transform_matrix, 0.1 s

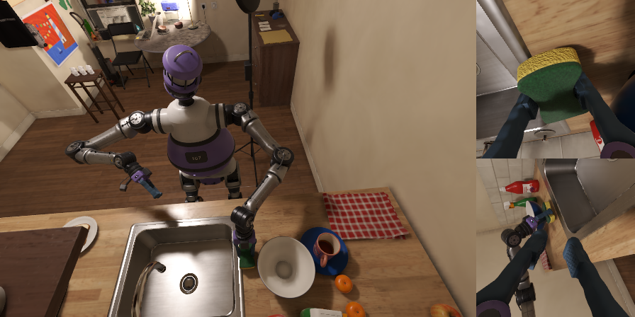R 433 -138 199, 63 64 -44, -51 -8 -85, 22. L 661 230 41, 35 0 -94, 1 100 1, 37. Camera 925 241 1004, -63 -1 -78, 6 100 -6
right matrix: 0.577 -0.515 0.634 0.433 -0.768 -0.078 0.636 -0.138 -0.278 -0.854 -0.440 0.199; gripper: 0.022
left matrix: -0.937 0.009 0.349 0.661 0.010 1.000 0.002 0.230 -0.349 0.006 -0.937 0.041; gripper: 0.037

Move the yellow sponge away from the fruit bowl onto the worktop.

right matrix: 0.577 -0.515 0.634 0.432 -0.768 -0.078 0.636 -0.138 -0.278 -0.854 -0.440 0.199
left matrix: -0.930 0.122 0.347 0.642 0.116 0.993 -0.037 0.236 -0.349 0.006 -0.937 0.056; gripper: 0.035
